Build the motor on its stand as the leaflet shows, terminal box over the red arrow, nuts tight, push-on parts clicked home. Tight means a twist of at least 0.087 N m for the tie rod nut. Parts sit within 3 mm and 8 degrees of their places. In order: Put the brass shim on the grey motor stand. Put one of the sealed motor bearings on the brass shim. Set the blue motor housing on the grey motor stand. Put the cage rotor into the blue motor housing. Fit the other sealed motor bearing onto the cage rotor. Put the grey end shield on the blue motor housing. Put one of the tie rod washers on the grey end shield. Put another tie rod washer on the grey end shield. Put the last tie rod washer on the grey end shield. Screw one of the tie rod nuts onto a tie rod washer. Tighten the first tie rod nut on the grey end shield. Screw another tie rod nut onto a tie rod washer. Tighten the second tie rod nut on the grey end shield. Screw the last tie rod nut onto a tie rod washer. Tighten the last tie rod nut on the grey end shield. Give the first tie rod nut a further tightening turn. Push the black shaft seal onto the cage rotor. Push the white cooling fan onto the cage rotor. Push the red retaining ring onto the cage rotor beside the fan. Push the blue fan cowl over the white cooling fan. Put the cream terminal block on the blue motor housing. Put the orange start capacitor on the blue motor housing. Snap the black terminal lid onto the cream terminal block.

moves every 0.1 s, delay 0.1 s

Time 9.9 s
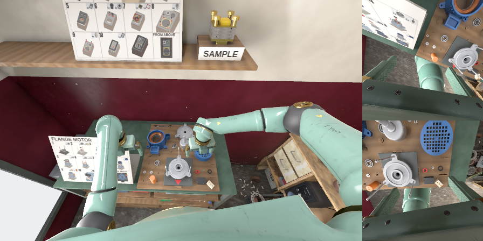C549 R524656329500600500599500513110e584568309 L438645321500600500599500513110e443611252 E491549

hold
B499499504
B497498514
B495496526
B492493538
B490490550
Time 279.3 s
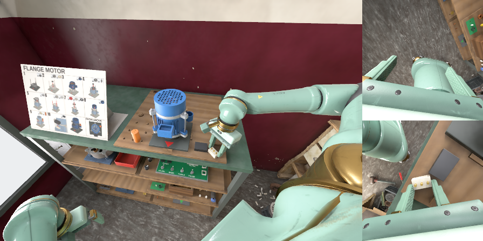C542 R535612327488599493447500585039e609543312 L416647269500600500584500554110e444617208 E466543

hold
R500497499
R501485500
R500472501500498500500
R496467501500486500500
R490469501500472500500
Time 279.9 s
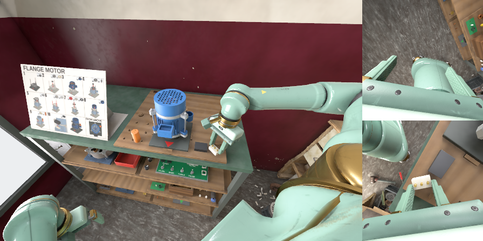C542 R535606327488599493446500584039e610542312 L416647269500600500584500554110e444617208 E466543

R483474500499459500500e480492522
R478480499499451500500e470489527
R477481500500449500500e469488526
R477482499500449500500e467487524
R477481499500448500500
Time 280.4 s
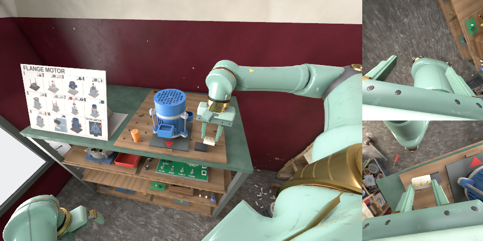C542 R526592327497599486402500522039e598537323 L417647269500600499584500554110e444617208 E466543

R477481499500447500500
R478482499500448501500
R478482499500449501500
R478483499500449501500
R477485499500448500500
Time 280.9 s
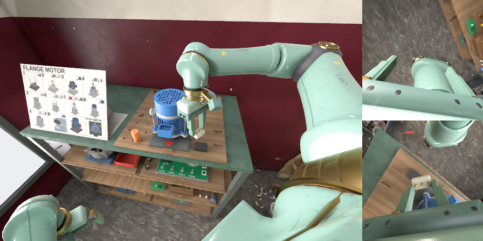C542 R513581327510599490430500429039e579527332 L417646268500600500584500554110e445617208 E466543

R478489499500448500500
R478493499500448501500e475482501
R478497499499448501500e477484500
R477498499499449500500
R477498499500449500500
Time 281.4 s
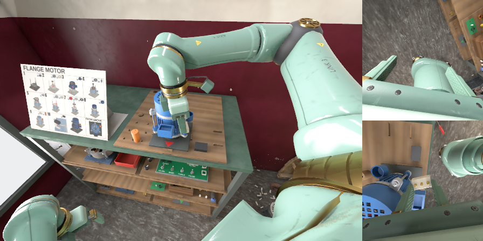C542 R500577327514599503523500403039e564517335 L416647269500600500584500554110e444617208 E466543

R478498499500449501500
R479499499500450501500
R481499500500454501500
R487499506500467500500
R494499512500480500500
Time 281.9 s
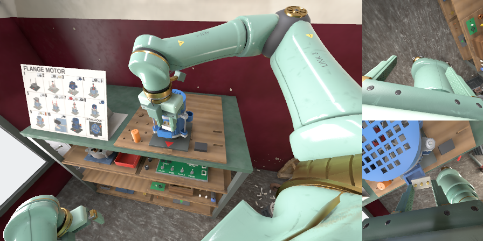C542 R488576327505599513593500462039e555513334 L416647269500600500584500554110e444617208 E466543

R498499509500491501500
hold
hold
hold
R500505499
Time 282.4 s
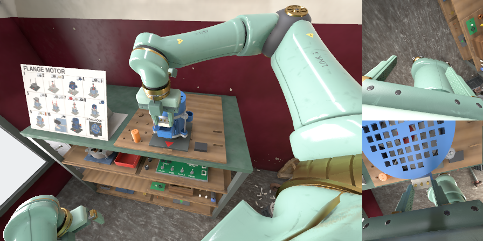C542 R486576331502599514598501480039e556513334 L416647269500600500584500554110e444617208 E466543

R500511498500499500500
R500511498
R500508499
R501508499
R501507500
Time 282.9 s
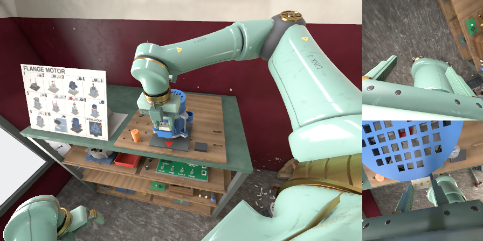C542 R486581330502599514598500481039e555515335 L416647269500600500584500554110e444617207 E466543

R500504499
hold
hold
R500500499500500500514
R500500500500500500509
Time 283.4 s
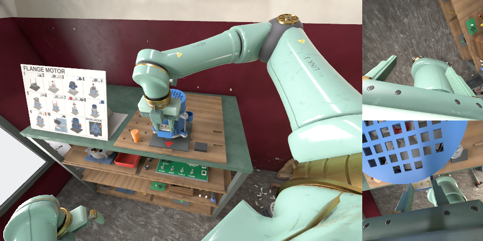C542 R486583330502599514598500481039e555516335 L416647269500600500584500554110e444617207 E466543

R500500500
hold
R500498500
R500489500
R500479500500501500500
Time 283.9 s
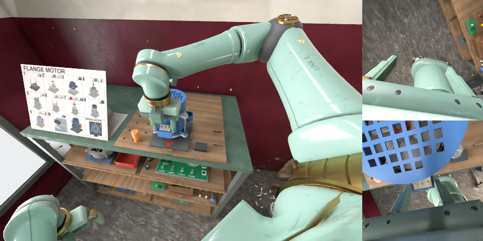C542 R486583331502599514598500481051e555516335 L416647269500600500584500554110e444617207 E466543

R495475502499510500500
R489477504498520500500
R481484507498532500500
R476491509498541501500
R474496510498545502500
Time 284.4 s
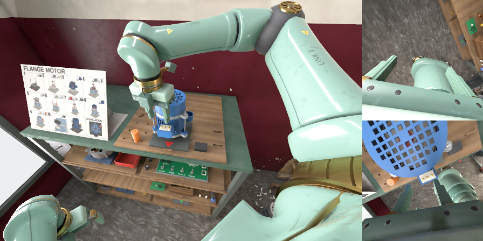C542 R481571333506599510588500452048e549512334 L416647269500600500584500554110e444617208 E466543

R474498510499547502493
R474506510499547503500
R473516511500548504500
R473528511500547503500
R473536511501546503500
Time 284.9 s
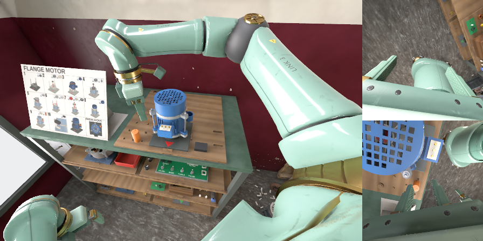C542 R467574339506600501516500401041e535517334 L416647269500600500584500554110e444617208 E466543

R474538510502546504500
R476535509502542504500
R482527507502531503500
R489517505502520502500
R495508502501510501500
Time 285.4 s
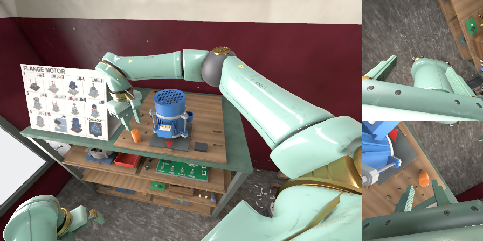C542 R453592344501600499441500419041e524532334 L417647269500600500584500554110e444617207 E466543

hold
R500500500
hold
R501501500
R501510499
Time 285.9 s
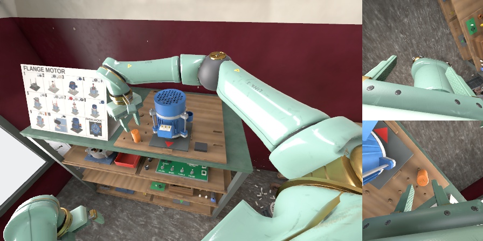C542 R452594345500600500434500425041e523534334 L417647269500600500584500554110e444617208 E466543

R501518499
R500518499
R500512500
R501506499
R500501499500500500477
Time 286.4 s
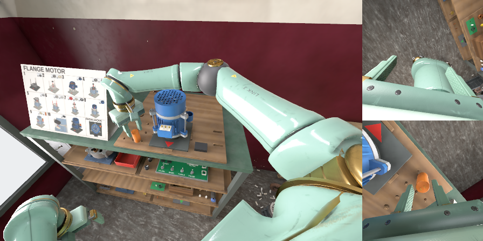C542 R452602345500600500434500425041e523538334 L416647269500600500584500554110e444617207 E466543

R500500500
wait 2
R501498500
R500488500
R501474500501501500500
R506459501501506500500
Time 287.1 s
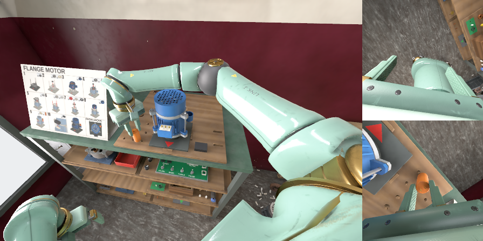C542 R452600345500600500434500425029e523537334 L416647269500600499584500554110e444617207 E466543

R513449503500512500500
R518445504499517500500
R521444505500521500500
R523444506500522499500
R524444507500522499500
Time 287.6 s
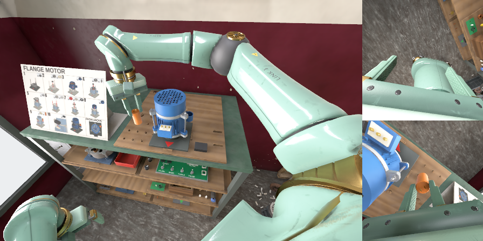C542 R459573347499600501417500444029e531522334 L416647269501600500584500554110e444617207 E466543

R526447507500524499500
R529452507499528500500
R537465510500536500500
R546479512500543499500
R551489514500548499500
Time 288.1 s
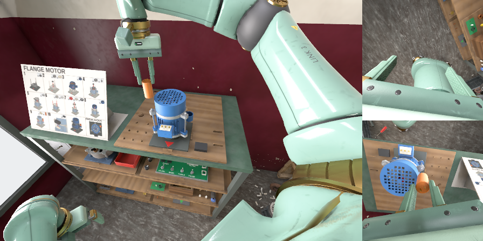C542 R475547351499600501400499493029e544509332 L417647269501600500584500554110e444617208 E466543

R553494514500551500500
R553496514500551500500
R550500513499547499500
R538517509499536499500
R523535506500523499500
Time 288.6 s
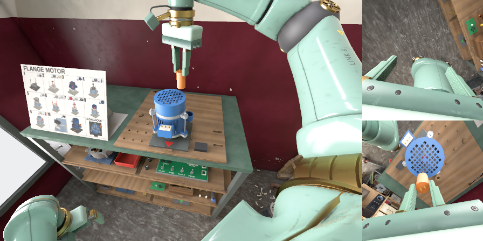C542 R504544358499600500435499576029e567511332 L416647269501600500584500554110e444617208 E466543

R511547503500511499500
R503550500
R501541499
R501526500
R500512499
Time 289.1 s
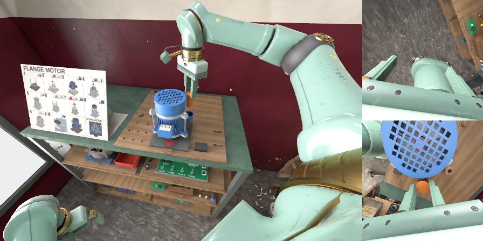C542 R510568359500600500452500588029e576525333 L416647269501600499584500554110e444617207 E466543

R500503499
hold
hold
R500507500
R499514499
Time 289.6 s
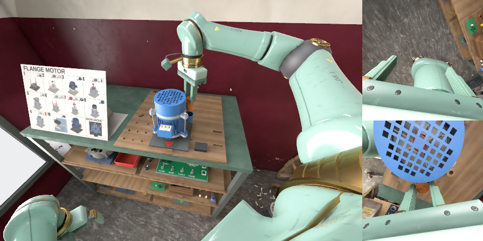C542 R510571360500600500452500588029e576527334 L416647269500600500584500554110e444617208 E466543

R499513499
R500509500
R500508499
R500508499
R500508499
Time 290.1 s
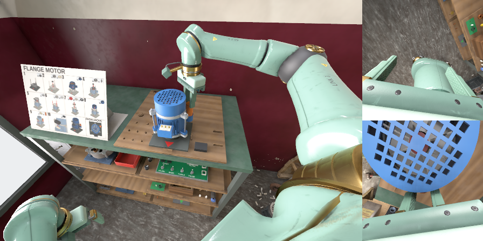C542 R509578359500600500452500588029e576530334 L416647269500600500584500554110e444617208 E466543

R500508499
R501508500
R501507500
R500506499
R500505499500501500500
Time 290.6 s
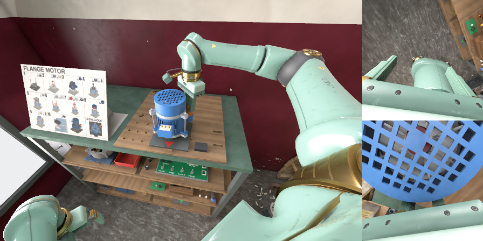C542 R510583359500600500452500588029e577533334 L416647269500600500584500554110e444617207 E466543

hold
R500501500
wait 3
R500501500500500500515
R500501500500500500509
hold
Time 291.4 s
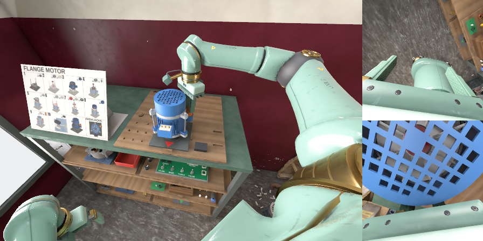C542 R509583360500600500453500588030e577533334 L416647269500600500584500554110e444617208 E466543

hold
R500497499
R500488499
R500477500
R501462500
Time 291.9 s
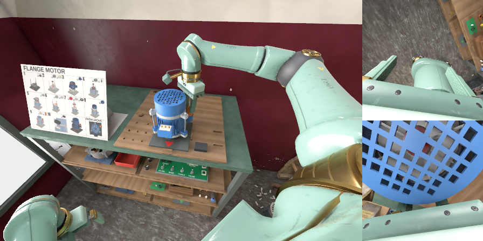C542 R509582359500600500453500588038e577533334 L416647269500600500584500554110e444617207 E466543

R501452499500498500500
R501450497500489500500
R502457494499478500500
R503477491499466500500
R505495489499456501500
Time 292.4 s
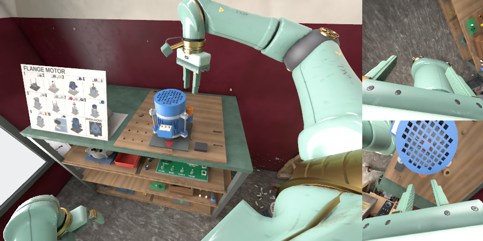C542 R510558358499600500438500578038e575521333 L416647269500600500584500554110e444617208 E466543

R506503488498452501500
R505504487498451501526
R505504487498451500500
R505504487498451500500
R505504488498451500500
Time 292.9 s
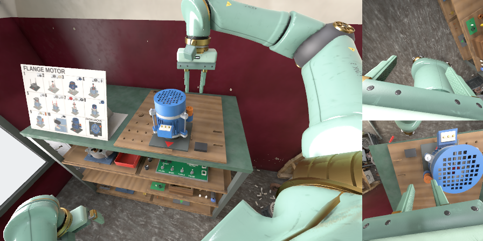C542 R513558352500600496400500500038e579519331 L416647269500600500584500554110e444617208 E466543

R505505488498451499500
R505506487499451499500
R505508487499451499500
R506508487498452499500
R506508488498452498500
